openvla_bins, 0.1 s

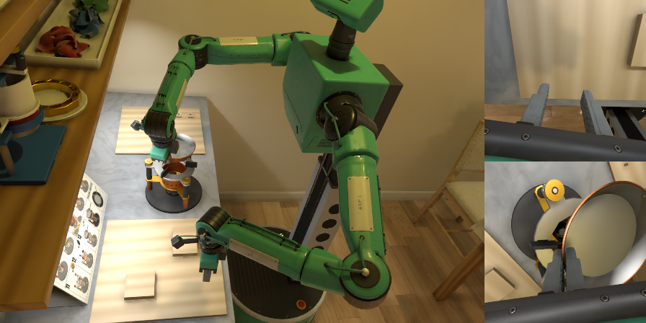R -255 -10 1201, -7 46 88, 24 -85 46, 4. L -101 315 1024, -14 75 64, 1 -65 76, 42. Base. Camera 1015, 14 -75 -65

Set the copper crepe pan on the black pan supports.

129 132 125 128 128 128 0 128 128 128 128 128 128 97 128 128 128
